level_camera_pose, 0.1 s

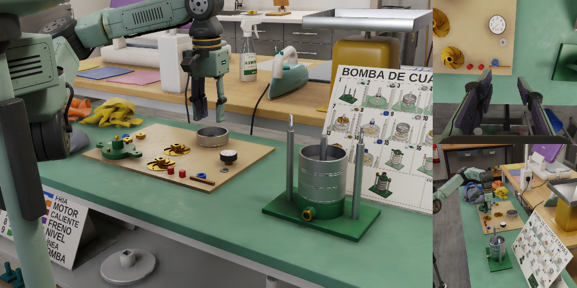R -27 313 1024, 0 100 0, 83 0 -56, 42. Base. Camera 495, -1 36 93, 100 4 0
R493578506500600500583500444042 B500500500

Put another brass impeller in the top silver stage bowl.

R484584513500600500574500433042
